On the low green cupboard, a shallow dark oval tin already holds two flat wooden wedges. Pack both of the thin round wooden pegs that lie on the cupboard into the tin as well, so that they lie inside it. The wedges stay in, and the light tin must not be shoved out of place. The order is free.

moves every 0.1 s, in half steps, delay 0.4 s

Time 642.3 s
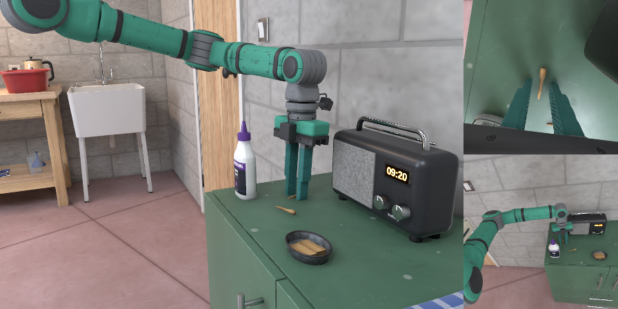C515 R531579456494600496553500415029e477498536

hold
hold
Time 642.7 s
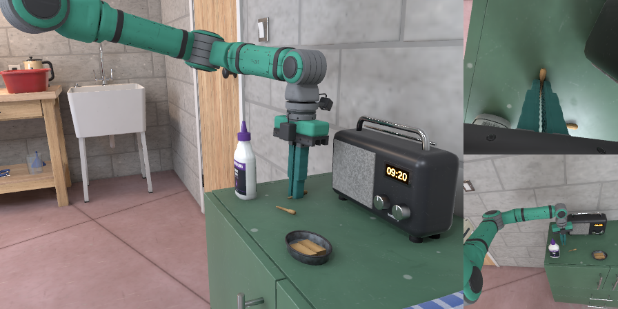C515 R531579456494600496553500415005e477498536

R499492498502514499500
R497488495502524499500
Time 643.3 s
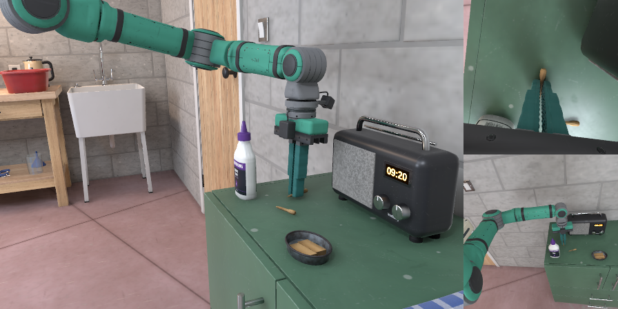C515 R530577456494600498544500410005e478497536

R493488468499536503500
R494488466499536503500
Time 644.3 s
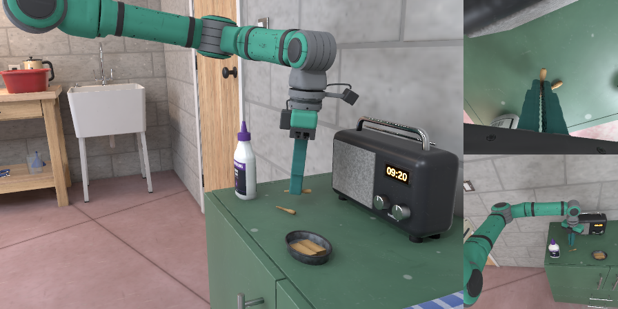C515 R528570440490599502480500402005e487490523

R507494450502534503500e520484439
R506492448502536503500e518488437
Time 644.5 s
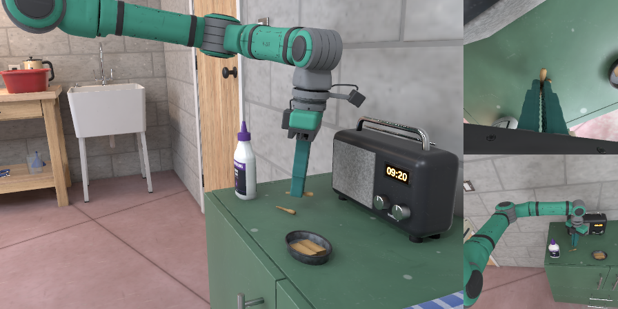C515 R528570435488599504467500406005e489489517

R508492447502536503500e515490435
R511494447502534503500e513490433
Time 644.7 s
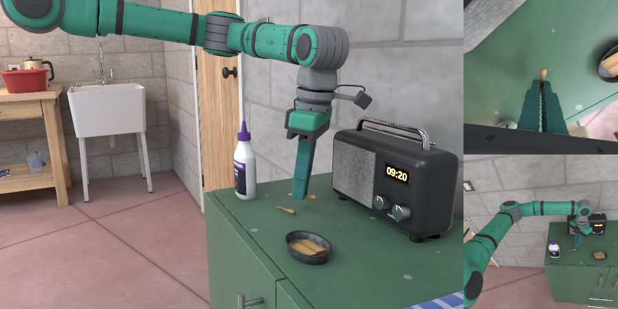C515 R529569429488599506454500411005e492488511

R513496448503534501500e511490433
R513496448503536501500e508492432
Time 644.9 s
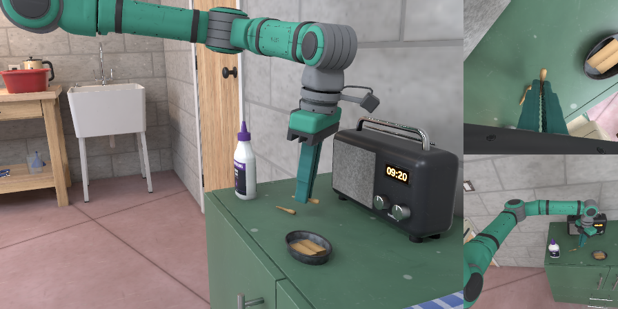C515 R530568424487599509443500418005e494486504

R511496452503534501500e506492433
R509498463501526502500
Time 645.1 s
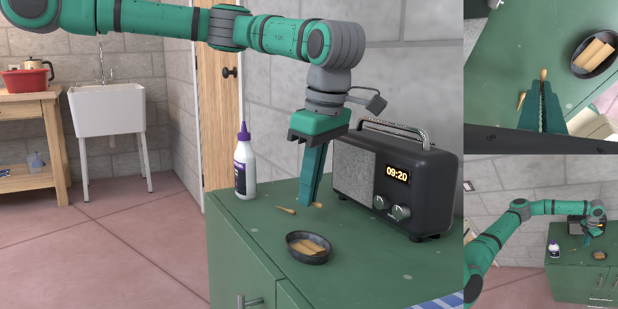C515 R531567418487598512432500427005e496485497

R508498476500516500500
R504498488500508500500
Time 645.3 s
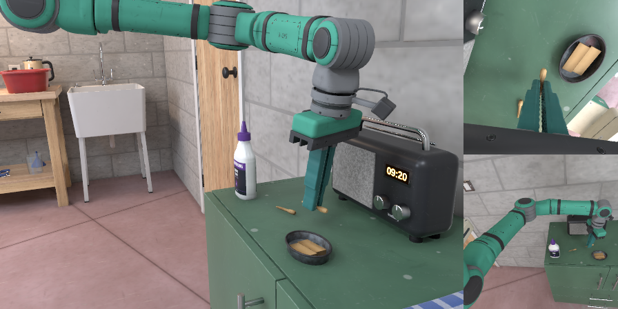C515 R532567411488598515421500439005e497484485

hold
hold
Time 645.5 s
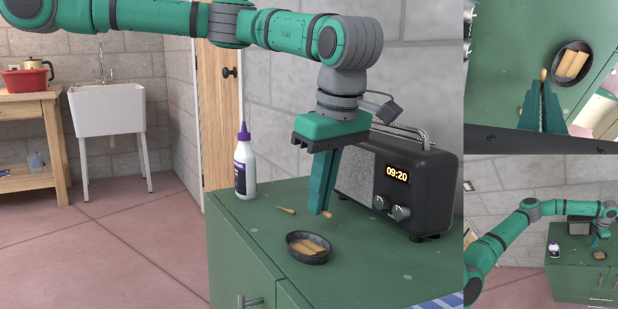C515 R533566407489598517416500446005e498483482

R492508488487506492500
R484518472474512486500
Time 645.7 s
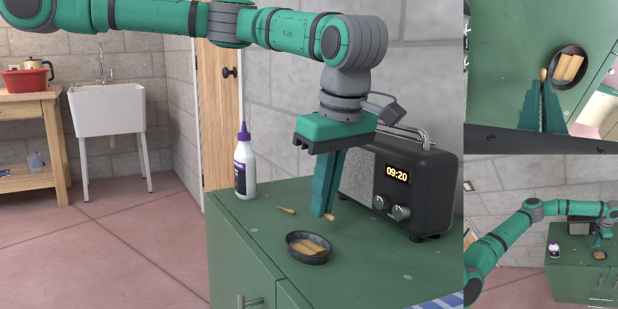C515 R534566405490598517413500450005e498483478

R477530465468514485500
R476538463471512488500e489536553
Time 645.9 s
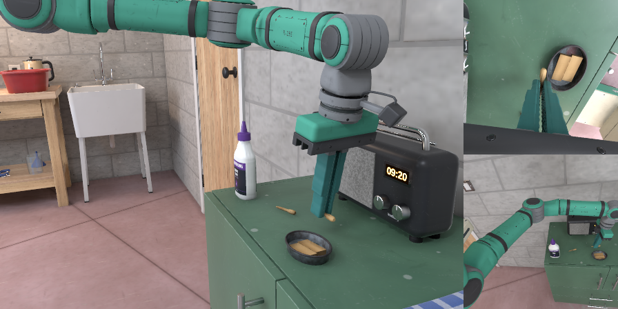C515 R534566405490598518413500451005e498483477

R483534475480508492500
R493528490491504497500
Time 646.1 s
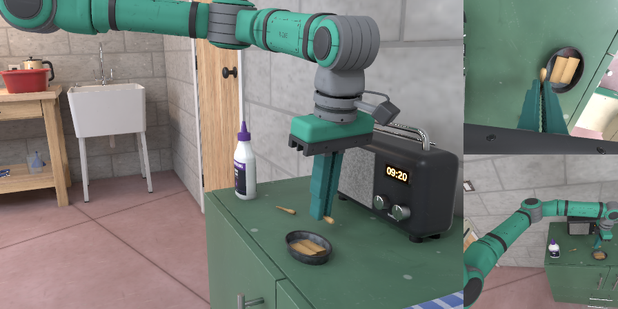C515 R533567403494599512411501454005e498484480

R498518497
R500508500500500500515
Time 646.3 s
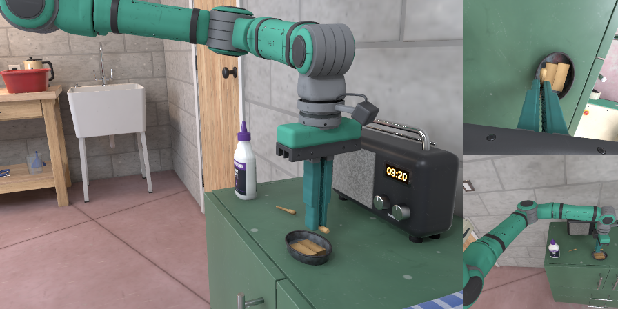C515 R530571399500600501409500458005e497487487

R500502500500500500508
hold
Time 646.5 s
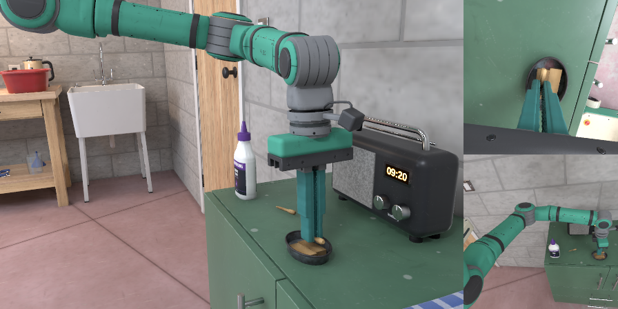C515 R529575397503600495408500461005e496491491

hold
hold
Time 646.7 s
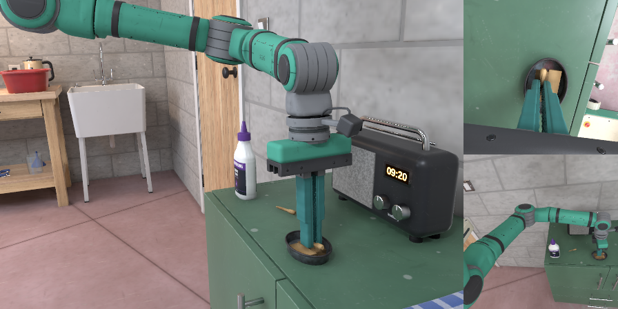C515 R529577396503600494408500461019e495492491

hold
R500482500
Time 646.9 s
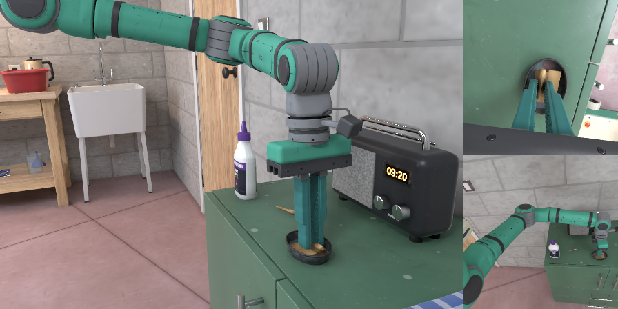C515 R529577396502600494408500461013e495493491

R499464503
R498456516505494504500
R495458532511488505515e506466508
R492466560513486506500e502466525
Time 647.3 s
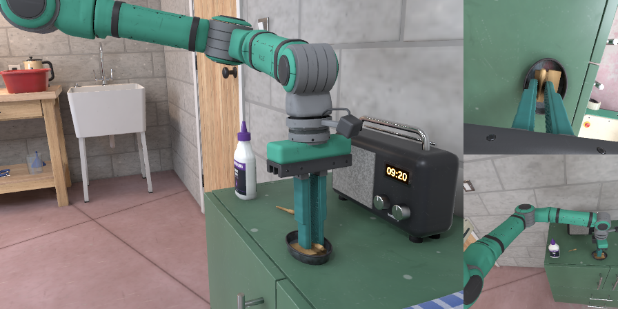C515 R529577396502600494408500461013e495493491

R489478584514484507500e497476543
R488490594514484510500e493486550
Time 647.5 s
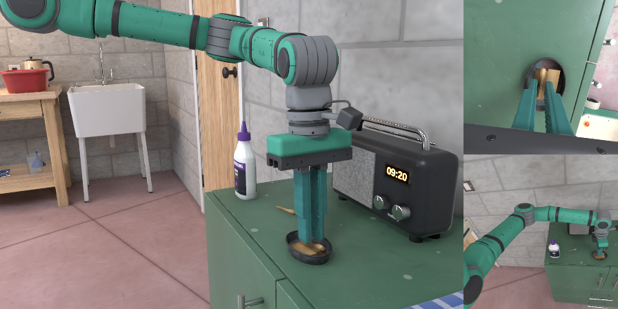C515 R529572397502600495408500460013e496490492

R489498596514484510500e489492553
R490506598513486508500e486496555
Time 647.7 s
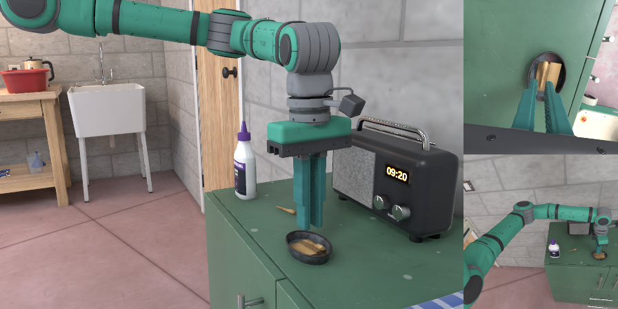C515 R528568400501600498410500457013e496487493

R491510595513488508500e485498553
R493510572509490506500e488500539
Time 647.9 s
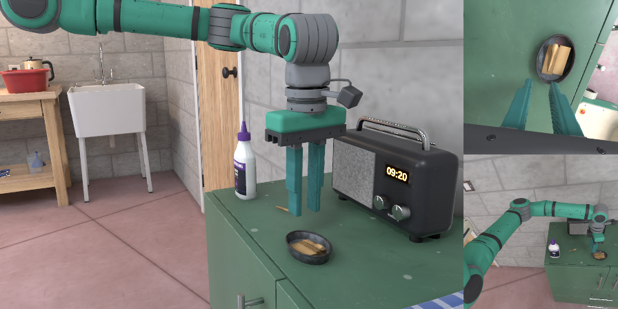C515 R527566409499600503413500452028e496485498

R495508547506492506500
R498506523
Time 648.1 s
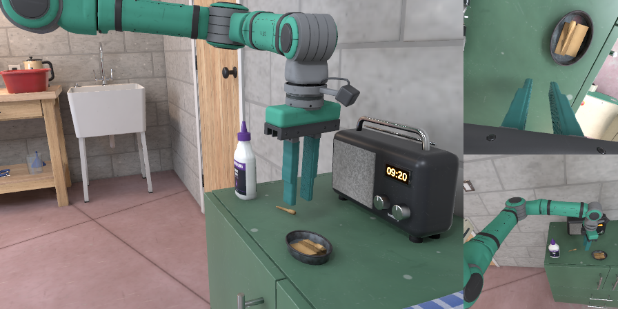C515 R526565419495600507416500446028e494484504

R499502506
R499500498502500499500
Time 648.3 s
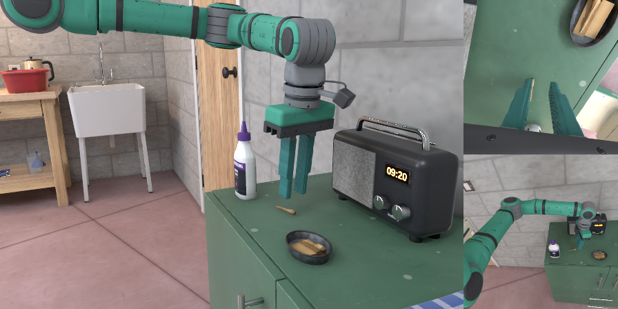C515 R525566430492599511418500442028e493483510

hold
hold
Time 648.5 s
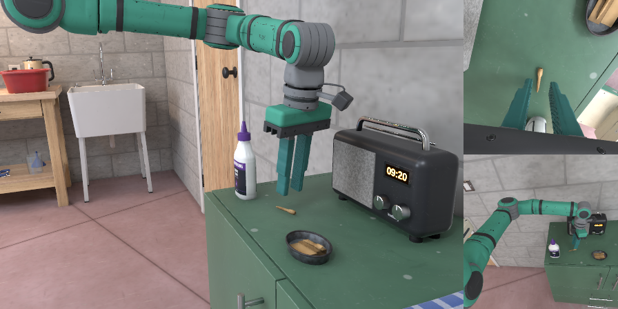C515 R524567436489599513420499440028e492484513

R496516508
R490532514
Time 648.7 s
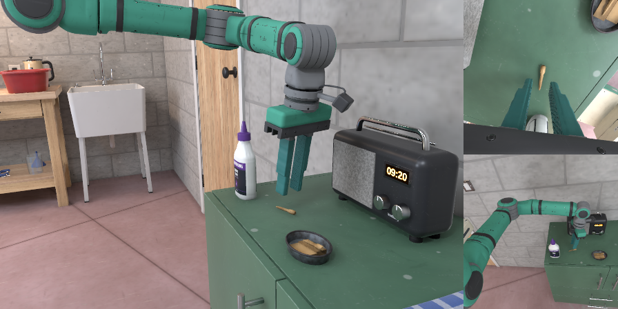C515 R524568436489598513420499440028e492484513

R492542513
R494542506
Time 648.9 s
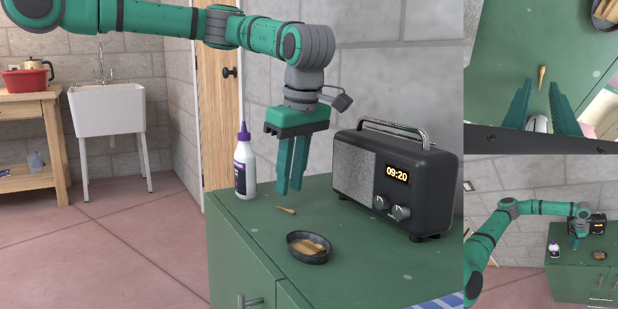C515 R524568436489598514420500439028e492484513

R498532504
R499518503
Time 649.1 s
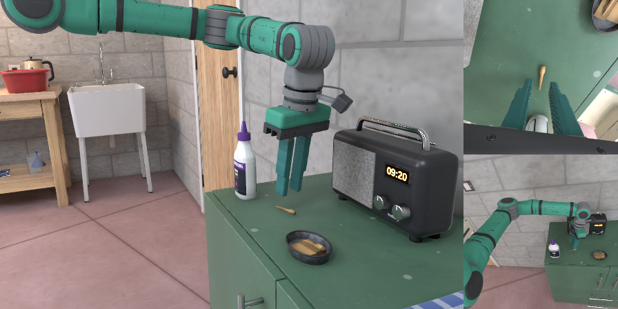C515 R524569437489598514420500440028e491485514

R500508500e500498500
R499506498
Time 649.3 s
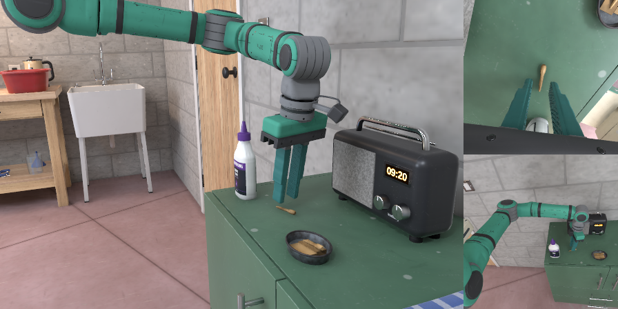C515 R523573438489598514420500440028e490487515

R500502500
hold
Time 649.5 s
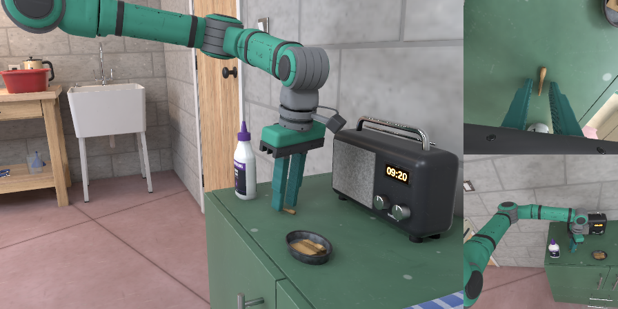C515 R522578439489598514420500440028e490490515

R499500503500500500472
hold
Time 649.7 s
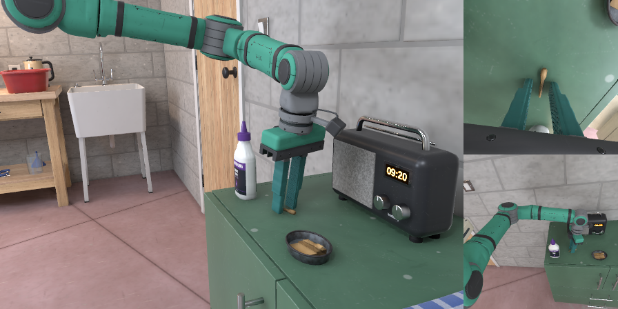C515 R522579438489598514420500440028e490490515

R500500500
hold
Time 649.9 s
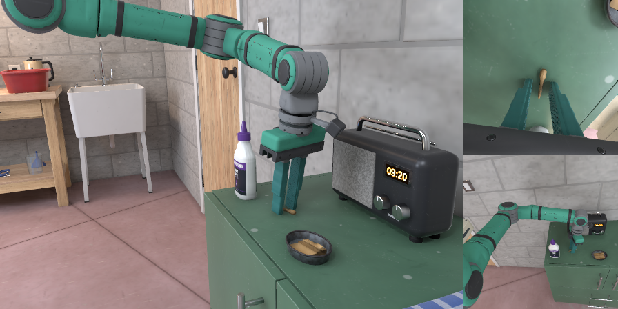C515 R522579438489598514420500440028e490490515

hold
hold
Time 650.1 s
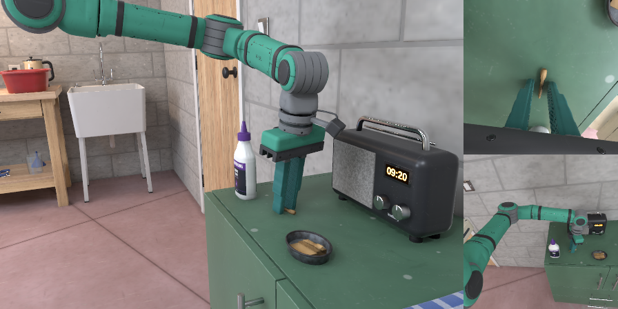C515 R522579439489598514420500440005e490490515

R501482497500502500500
R502462489497504499500
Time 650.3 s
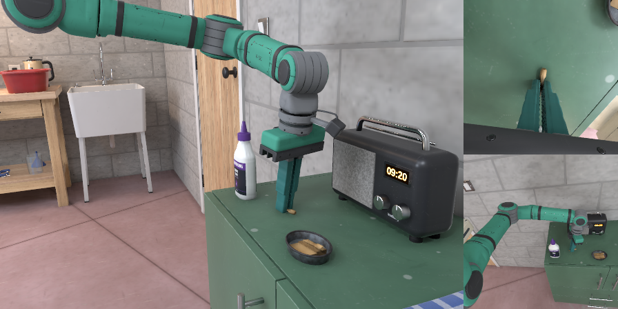C515 R522579439489598514420500440005e490490515

R512444463495510496500
R521438438492516496500e519466463
R527452417492518496500e522470442
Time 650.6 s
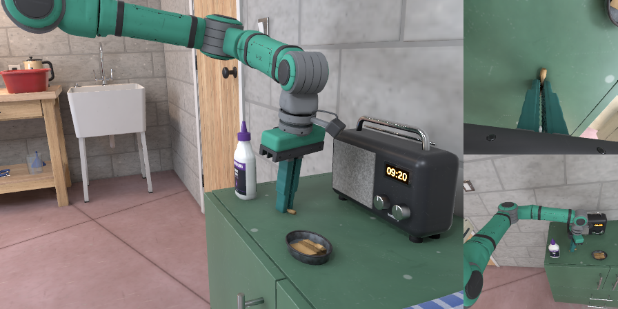C515 R522578439489598514420500440005e490489515

R532470407491518494500e521486431
R537490404491518494500e518500423
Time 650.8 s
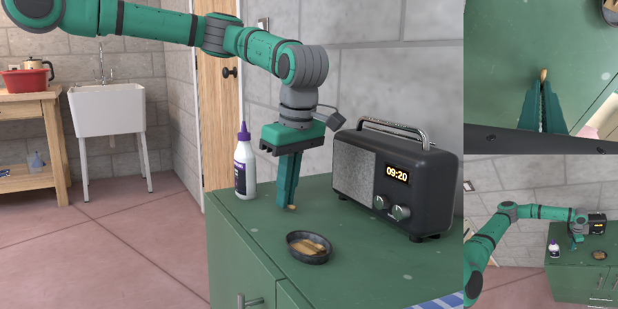C515 R522575438490599513419500441005e490488515

R537502408492516496500e515506425
R529510428492512496500e509508441
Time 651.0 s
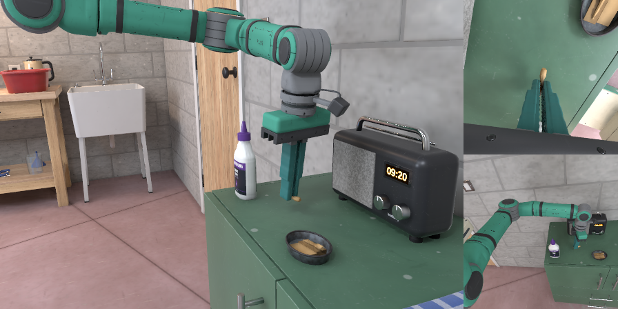C515 R525568431493599511416500446005e492484511

R518512452495508496500
R509508477496504498500
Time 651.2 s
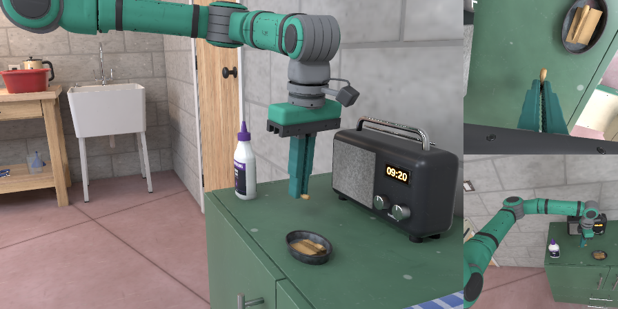C515 R528565421495599509412500452005e495483503

hold
hold
